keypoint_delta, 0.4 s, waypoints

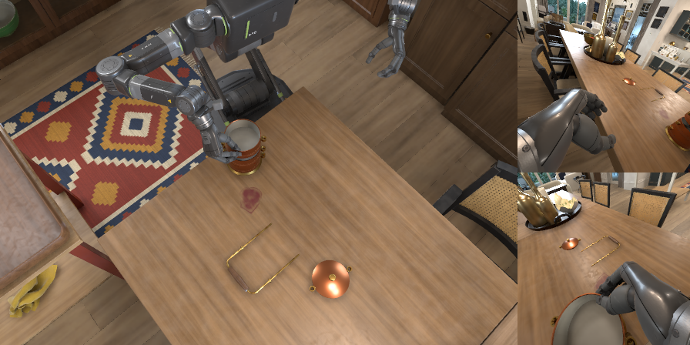R -65 1156 562, 70 71 4, -16 21 -96, 0, tips 15 39 124, 22 49 125, 5 51 125, -13 49 121, -28 49 110. L 397 1102 857, -67 61 -42, -53 0 84, 47, tips 15 -16 124, 21 -77 125, 4 -78 125, -12 -78 122, -28 -80 109. Base. Camera 1331, 0 92 39, 100 0 0

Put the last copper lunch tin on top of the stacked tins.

R501514499498501502499501502t509535482i497483492m500493496r501496499l500500500 L500500500497500504502500497t500500500i500500500r500500500l500500500 B500500500
